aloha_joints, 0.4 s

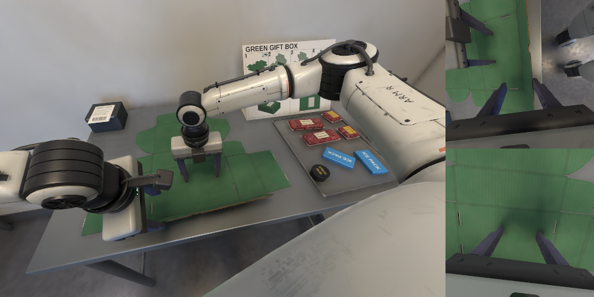R joints 92 30 -107 98 89 -74 83, 460 -122 15, 1 0 -100, -28 -96 0, 89. L joints 102 25 -104 124 79 -69 0, 373 25 84, 22 -16 -96, -95 17 -25, 71. Torso joints 373. Base. Head -27 47. Camera 138 -35 492, 61 -31 -73, -46 -89 0
[1.776, 0.444, -1.823, 2.166, 1.379, -1.212, 0.003, 0.56, 1.610, 0.529, -1.860, 1.702, 1.558, -1.295, 1.452, 0.70, 0.373, 0.000, 0.000, 0.000, -0.472, 0.821]

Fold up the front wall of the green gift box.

[1.714, 0.430, -1.822, 1.898, 1.397, -1.143, -0.240, 0.55, 1.588, 0.535, -1.874, 1.702, 1.545, -1.274, 1.447, 0.70, 0.373, 0.000, 0.000, 0.000, -0.472, 0.821]
